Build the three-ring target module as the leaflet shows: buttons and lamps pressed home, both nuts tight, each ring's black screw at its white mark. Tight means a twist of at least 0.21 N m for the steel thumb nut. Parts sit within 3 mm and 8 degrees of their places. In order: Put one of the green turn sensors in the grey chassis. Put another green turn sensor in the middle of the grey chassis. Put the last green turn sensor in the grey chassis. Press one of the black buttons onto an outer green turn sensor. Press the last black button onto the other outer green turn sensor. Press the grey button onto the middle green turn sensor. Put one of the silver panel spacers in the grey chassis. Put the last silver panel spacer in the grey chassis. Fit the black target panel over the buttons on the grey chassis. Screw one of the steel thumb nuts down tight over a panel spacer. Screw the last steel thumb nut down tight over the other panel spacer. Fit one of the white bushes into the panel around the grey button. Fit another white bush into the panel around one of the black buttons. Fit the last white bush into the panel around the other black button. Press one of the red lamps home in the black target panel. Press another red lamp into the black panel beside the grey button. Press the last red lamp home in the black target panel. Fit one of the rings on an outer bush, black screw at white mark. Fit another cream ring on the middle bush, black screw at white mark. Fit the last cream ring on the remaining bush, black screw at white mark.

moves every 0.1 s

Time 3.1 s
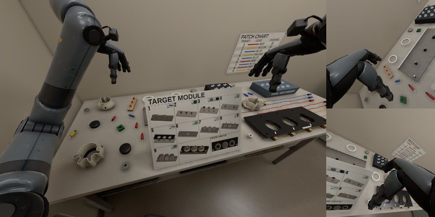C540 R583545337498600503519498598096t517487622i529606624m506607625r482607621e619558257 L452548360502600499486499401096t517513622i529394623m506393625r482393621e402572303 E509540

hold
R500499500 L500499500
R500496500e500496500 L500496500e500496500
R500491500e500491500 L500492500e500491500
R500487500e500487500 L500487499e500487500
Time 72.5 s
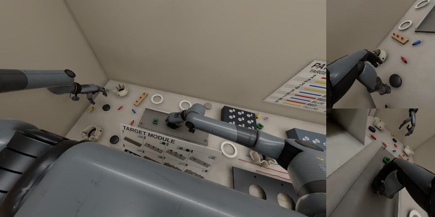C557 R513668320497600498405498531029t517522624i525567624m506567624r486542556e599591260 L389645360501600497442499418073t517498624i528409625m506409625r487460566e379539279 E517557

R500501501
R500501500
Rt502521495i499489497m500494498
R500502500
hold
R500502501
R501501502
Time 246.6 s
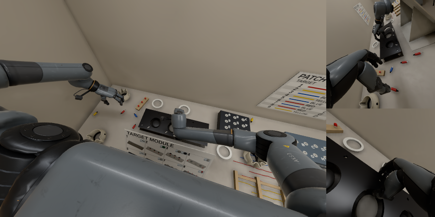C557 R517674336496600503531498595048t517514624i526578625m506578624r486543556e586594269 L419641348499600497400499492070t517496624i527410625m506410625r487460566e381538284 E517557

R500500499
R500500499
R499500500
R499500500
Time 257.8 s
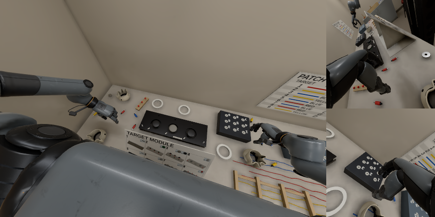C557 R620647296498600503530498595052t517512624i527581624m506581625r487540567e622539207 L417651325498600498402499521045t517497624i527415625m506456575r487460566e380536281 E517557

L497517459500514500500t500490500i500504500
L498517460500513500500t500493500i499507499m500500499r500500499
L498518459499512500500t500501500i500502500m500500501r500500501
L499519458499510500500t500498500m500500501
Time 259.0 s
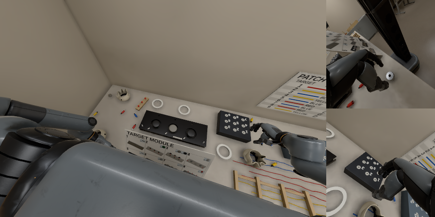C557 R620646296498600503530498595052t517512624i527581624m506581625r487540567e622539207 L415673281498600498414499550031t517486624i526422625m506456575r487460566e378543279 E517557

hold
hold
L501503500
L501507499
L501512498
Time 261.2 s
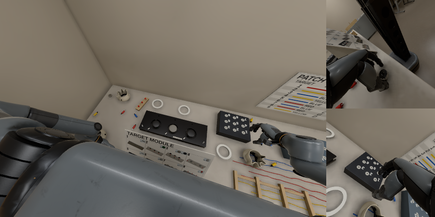C557 R620647296498600503530498595052t517512624i527581624m506581625r487540567e622540207 L416685279498600498414499550031t517486624i526421625m506456575r487460566e378554281 E517557

hold
L500501500
hold
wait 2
Lt500495500i499505500
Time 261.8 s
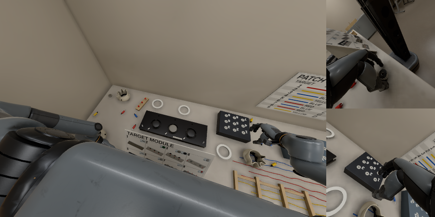C557 R620647296498600503530498595052t517512624i527581624m506581625r487540567e622540207 L416686279498600498414499550031t517486624i526421625m506456575r487460566e378555281 E517557

hold
Lt500495500
Lt500496500i499505500
Lt500496500
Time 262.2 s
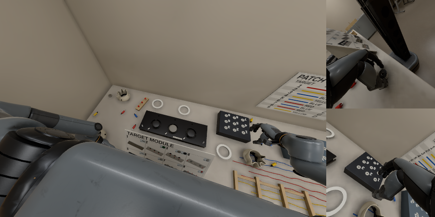C557 R620647296498600503530498595052t517512624i527581624m506581625r487540567e622540207 L416686279498600498414499550023t517481624i526426625m506456575r487460566e378555281 E517557

Lt500496500i500505500
Lt500496500i500505500
Lt500496500i499505500
Lt500495500i499505500
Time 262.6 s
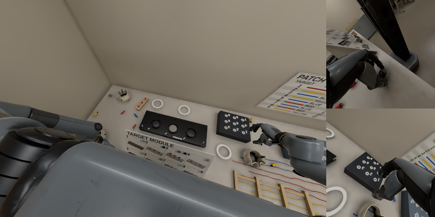C557 R620647296498600503530498595052t517512624i527581624m506581625r487540567e622540207 L416686279498600498414499550017t517477624i525432625m506456575r487460566e378555281 E517557

Lt501497499i500503499
Lt501490498i499509497m500500498r500500498
Lt502483496i499516495m500500497r500500497
Lt502482495i499517494
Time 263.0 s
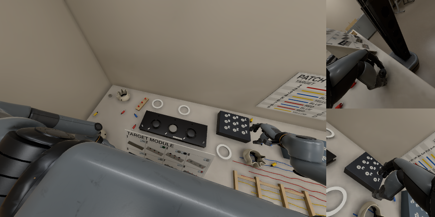C557 R620647296498600503530498595052t517512624i527581624m506581625r487540567e622540207 L416686279498600498414499550014t516476623i525434625m506456572r487460564e378555281 E517557

Lt503481495i499517494m500500497r500500497
Li499517494m500500497r500500497
Lm500500497
Lm500500497r500500497
hold
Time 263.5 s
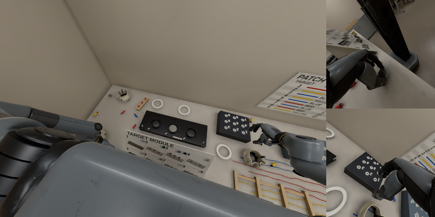C557 R620647296498600503530498595052t517512624i527581624m506581625r487540567e622540207 L416686279498600498414499550013t515475623i525434624m506456569r487460561e378555281 E517557

Lm500500497r500499497
hold
Lt505482495m500500497r500499498
L500494500
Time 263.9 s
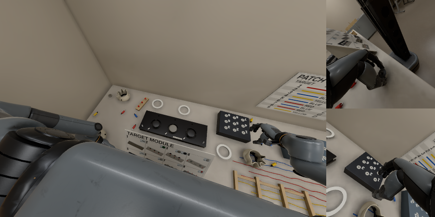C557 R620647296498600503530498595052t517512624i527581624m506581625r487540567e622540207 L416686279498600498414499550013t515475623i525434624m506456565r487458558e378555281 E517557

L500485501
L500475504i498518494m500499499r500499499
L501468508
L504469515
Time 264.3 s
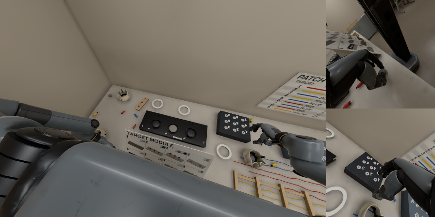C557 R620647296498600503530498595052t517512624i527581624m506581625r487540567e622540207 L416676281498600498414499550014t515475623i525434624m506455564r486458557e378546279 E517557

L507476522
L510484530
L514490538500500500500
L516494543
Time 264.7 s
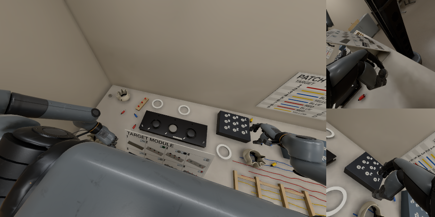C557 R620647296498600503530498595052t517512624i527581624m506581625r487540567e622540207 L421668294498600498414499550014t515475623i525434624m506455564r486457556e379542281 E517557

L516495542
L516495541t506482496
L516494540
L518495538e507512516
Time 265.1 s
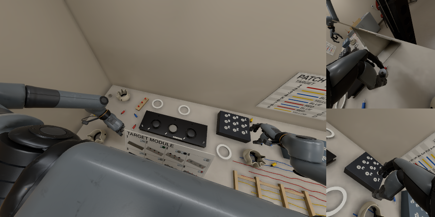C557 R620647296498600503530498595052t517512624i527581624m506581625r487540567e622540207 L428666313498600498414499550014t516475623i525434624m506455564r486457556e381548286 E517557

L523496532
L530498525
L535500518
L539501512
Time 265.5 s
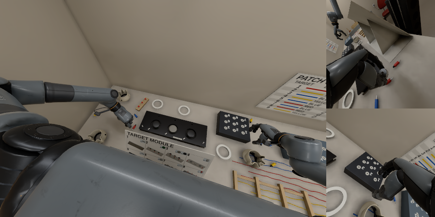C557 R620649296498600503530498595052t517512624i527581624m506581625r487540567e623541207 L438666323498600498414499550014t517475624i525434624m506455564r486457556e385555293 E517557

L542502507
L539503504e512513516
L533504503
L523505502
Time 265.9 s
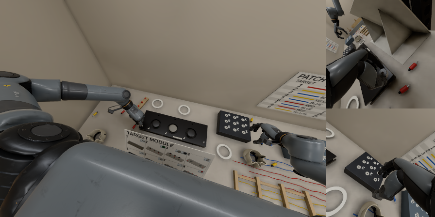C557 R620647296498600503530498595052t517512624i527581624m506581625r487540567e622539207 L457665327498600498414499550014t517475624i525434624m506455564r486457556e389560299 E517557

L512508500
L504508499
L500504499
hold
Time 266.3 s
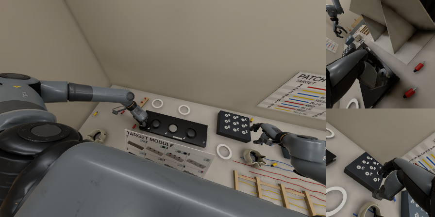C557 R620647296498600503530498595052t517512624i527581624m506581625r487540567e622539207 L461668327498600498414499550014t517475624i525434624m506455564r486457556e391563301 E517557

hold
hold
L500501500
L500503500
L500504500
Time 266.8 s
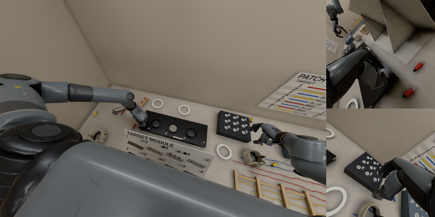C557 R620647296498600503530498595052t517512624i527581624m506581625r487540567e622539207 L460669327498600498414499550014t517475624i525434624m506455564r486457556e391563301 E517557

L500504500
L501504500
L500503500
L500502500
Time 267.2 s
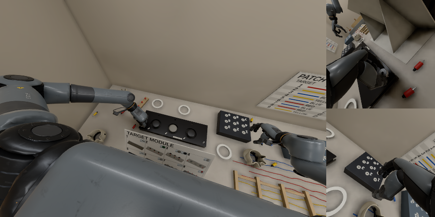C557 R620647296498600503530498595052t517512624i527581624m506581625r487540567e622539207 L460671327498600498414499550014t517475624i525434624m506455564r486457556e392565301 E517557

L500502500
Lt503482495
L500501500
L500501500
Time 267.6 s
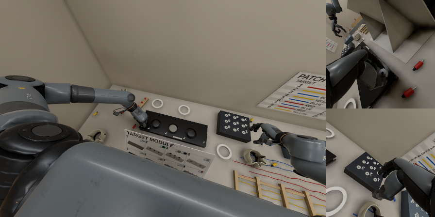C557 R620647296498600503530498595052t517512624i527581624m506581625r487540567e622539207 L461672327498600498414499550014t516475623i525434624m506455564r486457556e392565301 E517557

L500502500
hold
L500501500
L500501500
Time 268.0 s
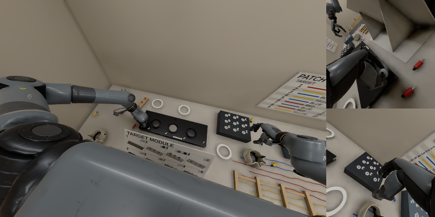C557 R620647296498600503530498595052t517512624i527581624m506581625r487540567e622539207 L461673327498600498414499550014t516475623i525434624m506455564r486457556e392566301 E517557

L501502500
hold
L500501500
L500501500
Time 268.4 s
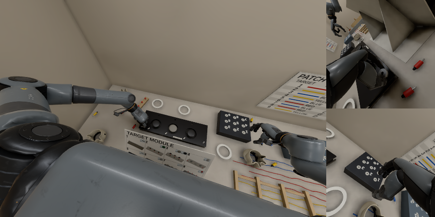C557 R620647296498600503530498595052t517512624i527581624m506581625r487540567e622539207 L461673327498600498414499550014t516475623i525434624m506455564r486457556e393566301 E517557

L500502500
hold
L500501500
L500502500
